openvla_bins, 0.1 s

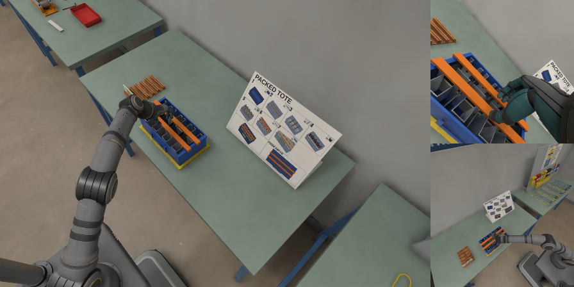R -211 -95 1086, 1 53 85, 73 -58 36, 28, tips 13 19 105, 17 59 105, 3 60 105. Base. Camera 1031, 0 -52 -85

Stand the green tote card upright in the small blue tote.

128 128 121 128 128 128 91 128 128 128 128 128 128 128 128 128 128 128 128
